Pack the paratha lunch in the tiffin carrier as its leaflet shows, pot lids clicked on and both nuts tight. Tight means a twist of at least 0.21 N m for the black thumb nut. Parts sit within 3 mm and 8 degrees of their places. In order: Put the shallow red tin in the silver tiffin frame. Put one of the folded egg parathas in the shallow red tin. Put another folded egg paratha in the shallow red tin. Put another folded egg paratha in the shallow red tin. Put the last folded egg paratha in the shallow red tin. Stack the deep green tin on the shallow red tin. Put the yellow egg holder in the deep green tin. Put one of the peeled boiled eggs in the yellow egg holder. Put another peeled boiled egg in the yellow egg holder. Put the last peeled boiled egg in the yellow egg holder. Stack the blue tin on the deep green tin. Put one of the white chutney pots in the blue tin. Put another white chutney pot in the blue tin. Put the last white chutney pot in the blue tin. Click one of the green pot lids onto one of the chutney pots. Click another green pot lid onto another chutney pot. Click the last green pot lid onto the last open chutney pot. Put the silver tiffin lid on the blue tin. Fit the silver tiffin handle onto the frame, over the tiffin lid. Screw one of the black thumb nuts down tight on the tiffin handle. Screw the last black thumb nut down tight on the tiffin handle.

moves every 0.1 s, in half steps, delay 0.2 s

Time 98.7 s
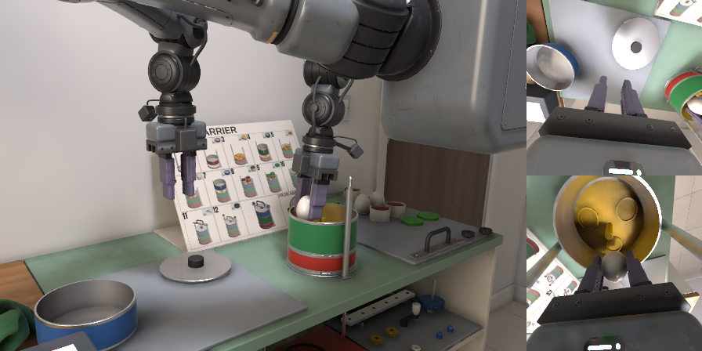C513 R525578480488599493547499412042e574479539 L462558453501600500581499559028e446471385

R502534498
R502528502
R500522502
R498518502
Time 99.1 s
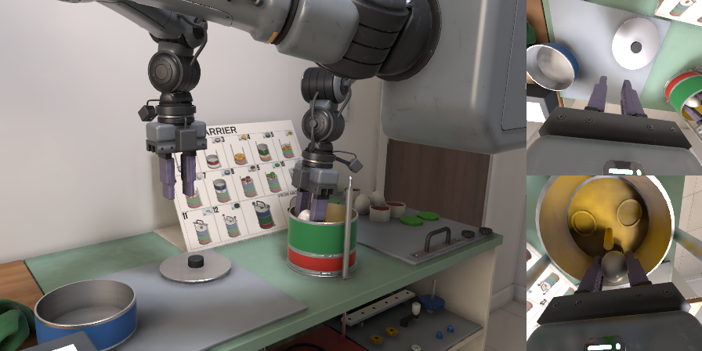C513 R525585480488599493547499412042e573485539 L462558453501600500581499559028e446471385

R500512500
R500508500500500500508
hold
R498502500
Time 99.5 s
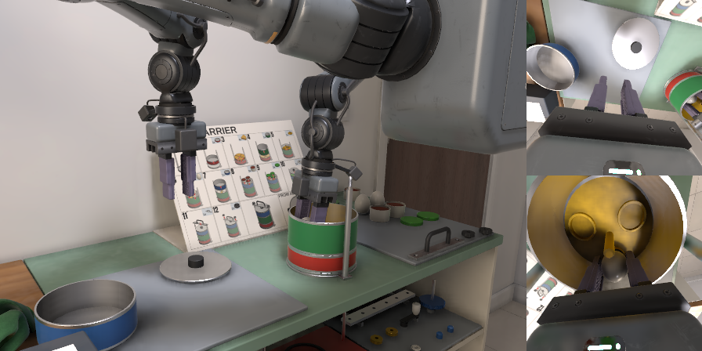C513 R525588481488599493547499412042e573487539 L462558453501600500581499559028e446471385

hold
hold
hold
R500486500
R500472500
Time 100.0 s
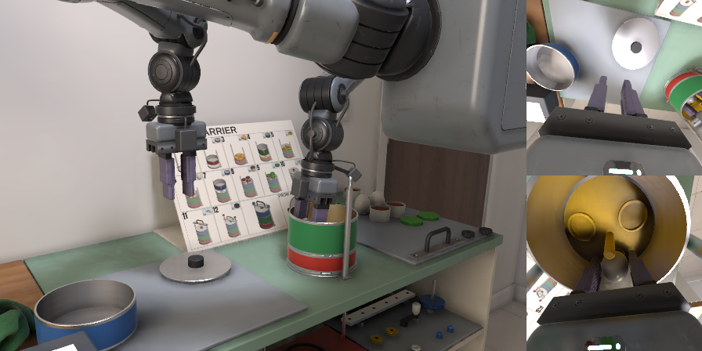C513 R524588481488599493547499412050e573487538 L462558453501600500581499559028e446471385

R502462500e504468501
R504454499
R504440501
R511436504500498500500
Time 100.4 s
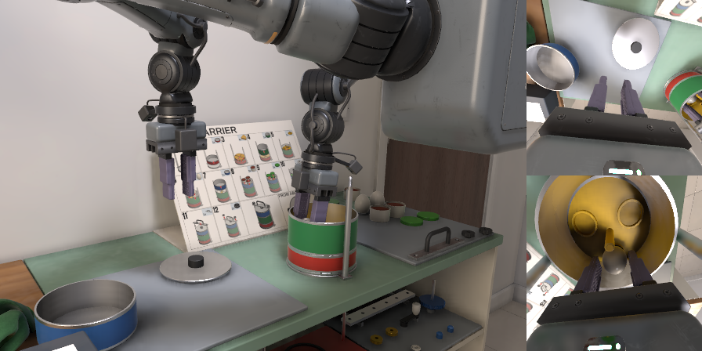C513 R525582480487599493547499412050e574481539 L462558453501600500581499559028e446471385

R535450519502492498500
R564472535501488496504
R579488543501486496500e566480537
R583496544503486495500e572482536
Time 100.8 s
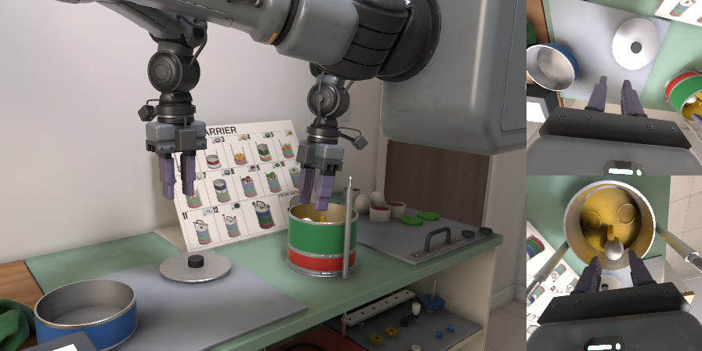C513 R530570484488599493550500414050e582474544 L462558453501600500581499559028e446471385

R583500544503486495500e576488533
R586500546503484495505e582492532
R581500555503482495500e589492529
R574502564503478495497e594496522
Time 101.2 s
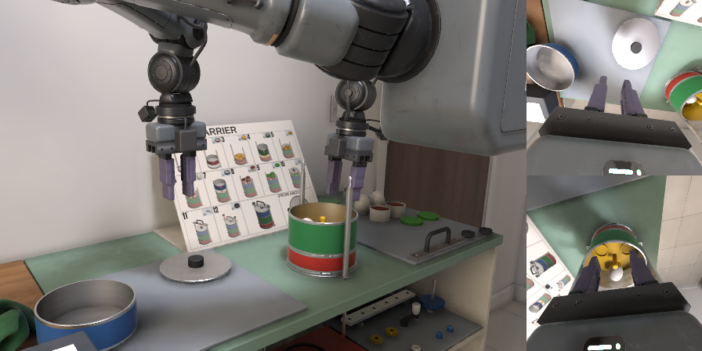C513 R549569493492599494560500420055e600471551 L462558453501600500581499559028e446471385

R557504572503472495500e587496515
R538508581505468495500
R523510586505464495508
R515510585505464495500
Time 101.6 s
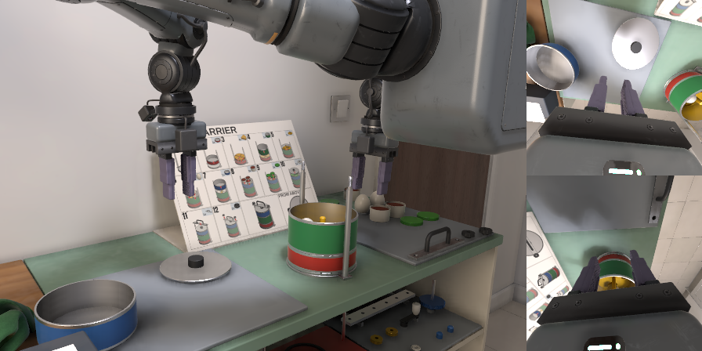C513 R564569509496600495574500433054e619470555 L463558453501600500581499559028e446470385

R512512583507464495500
R512514581508464497500
R508514582508464499500
R508514584508464499500e520496497
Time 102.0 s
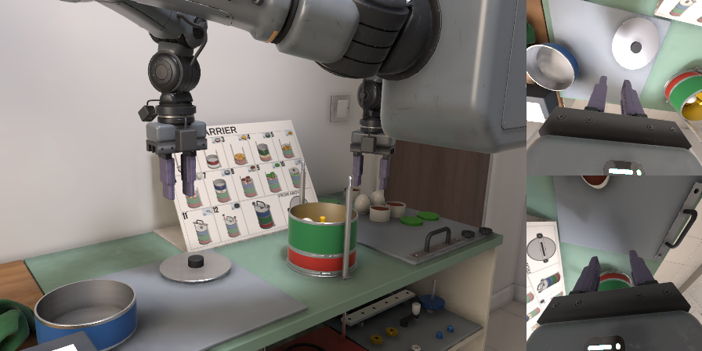C513 R567572527500600499590499456053e628471556 L462558453501600500581499559028e446470385

R511512585508464499500
R513512585508464499500
R510518581508464499500e523518503
R510526579506464499500e523530505
